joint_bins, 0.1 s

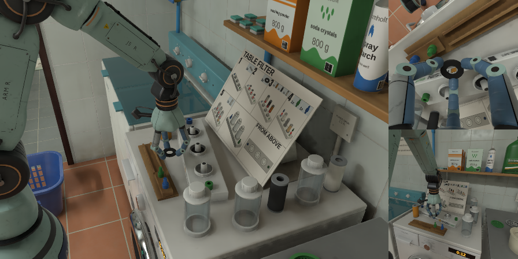R joints -9 6 118 -2 46 -19, 374 64 86, 0 1 -100, 87 49 1, 33, tips 0 -27 146, 20 11 146, -21 13 147. Torso joints 205. Base. Camera 169 -694 659, 29 79 -54, 94 -35 0

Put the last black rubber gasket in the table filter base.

136 135 116 129 133 119 32 128 128 128 128 128 128 128 127 128 128 128 128 128
